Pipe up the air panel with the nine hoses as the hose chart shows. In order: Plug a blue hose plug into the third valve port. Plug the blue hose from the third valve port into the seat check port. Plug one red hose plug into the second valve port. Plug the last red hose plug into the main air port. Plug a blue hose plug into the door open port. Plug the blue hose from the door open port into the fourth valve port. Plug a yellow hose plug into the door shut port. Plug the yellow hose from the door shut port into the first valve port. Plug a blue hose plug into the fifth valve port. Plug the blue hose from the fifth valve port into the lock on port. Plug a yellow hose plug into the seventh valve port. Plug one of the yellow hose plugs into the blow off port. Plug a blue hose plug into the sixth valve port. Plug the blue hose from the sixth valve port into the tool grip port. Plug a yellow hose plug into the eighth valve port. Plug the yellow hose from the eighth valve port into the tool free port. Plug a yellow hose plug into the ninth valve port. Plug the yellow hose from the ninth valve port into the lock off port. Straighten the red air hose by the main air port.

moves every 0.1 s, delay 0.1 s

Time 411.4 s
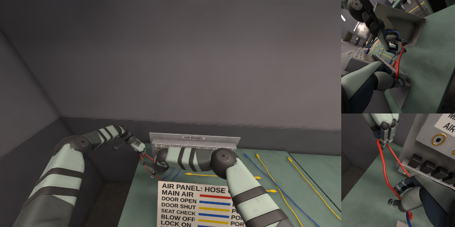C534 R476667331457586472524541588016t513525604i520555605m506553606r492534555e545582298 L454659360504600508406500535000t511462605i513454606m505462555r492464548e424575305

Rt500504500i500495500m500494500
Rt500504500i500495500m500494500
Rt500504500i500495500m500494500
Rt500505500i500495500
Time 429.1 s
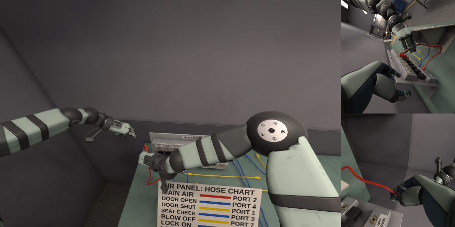C534 R475623330500574567401491510000t513535605i520542605m505539606r492535550e552539288 L449608350516594529401514509026t513487604i513434606m505463562r492466555e396547275

hold
hold
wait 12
L503498498t500497500i500504500
L504497496499499501500t500495500i500506500
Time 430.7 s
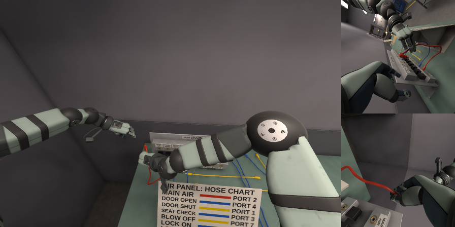C534 R475623330500574567401491510000t513535605i520542605m505539606r492535550e552539288 L449608350516594529401514509026t513487604i513434606m505463562r492466555e396547275

L506495495498499501500
L508494494498500501500t500499500i500502500e502500503
L510493493497500501500t500495499i500506499m500500499r500500499
L511494492496499502500t500499500i500501500m500501500r500500501
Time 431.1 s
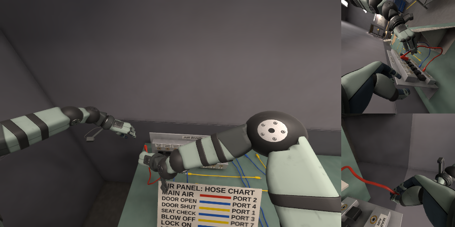C534 R475623330500574567401491510000t513535605i520542605m505539606r492535550e552539288 L451606348515595527401513508019t513483604i513440606m505463562r492466555e396547275

L512494492496499502500t500499500i500502500r500500501
L513494492497499502500i500498500m500500501r500500501
L513494492497499502500
L513495492496499502500
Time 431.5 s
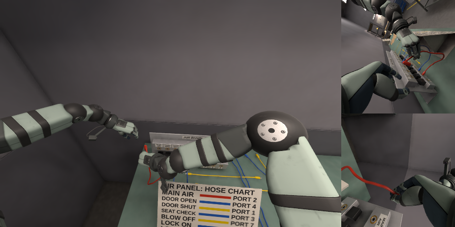C534 R475623330500574567401491510000t513535605i520542605m505539606r492535550e552539288 L455604345512597522401511506016t513481604i513442605m505464562r492466556e398545275

L513497492496500502500
L513498493496500501500
L513498493496499501500
L513499493496499502500
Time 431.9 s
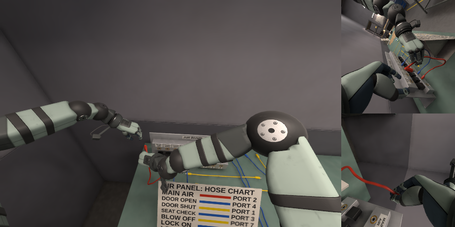C534 R475623330500574567401491510000t513535605i520542605m505539606r492535550e552539288 L460603343509598517401509505017t513482604i513440605m505463563r492466556e400542276

L514500493497499502500
L516501493497500501500
L517502493497500501500
L515503494497499501500
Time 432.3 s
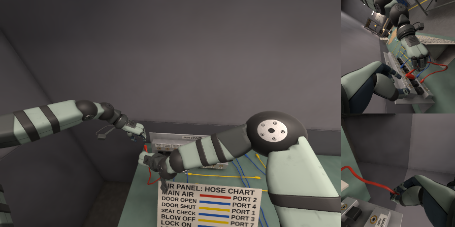C534 R475623330500574567401491510000t513535605i520542605m505539606r492535550e552539288 L466603340507599512400507504017t513482604i513440605m505463563r492466556e403541278

L512504495498499501500
L508505495498500501500
L504507496
L501509497
